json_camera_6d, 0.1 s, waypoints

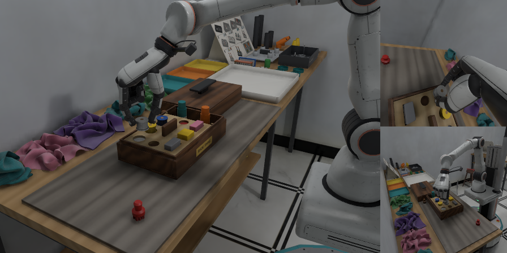R -135 -23 928, 1 90 43, -97 12 -23, 18, tips 22 39 177, 22 91 178, 10 64 89, -14 60 80, -31 60 72. Camera 536, 1 -90 -44
{"arm": {"position": [-0.135, -0.023, 0.928], "rotation": [0.260, 0.414, -0.872, -0.965, 0.117, -0.233], "gripper": 0.018, "thumb": [0.022, 0.039, 0.177], "index": [0.022, 0.091, 0.178], "middle": [0.010, 0.064, 0.089], "ring": [-0.014, 0.060, 0.080], "little": [-0.031, 0.060, 0.072]}}

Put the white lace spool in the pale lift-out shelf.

{"arm": {"position": [-0.145, -0.021, 0.943], "rotation": [0.273, 0.422, -0.864, -0.962, 0.113, -0.249], "gripper": 0.003, "thumb": [0.022, 0.046, 0.175], "index": [0.023, 0.085, 0.176], "middle": [0.010, 0.064, 0.089], "ring": [-0.014, 0.061, 0.080], "little": [-0.031, 0.060, 0.072]}}
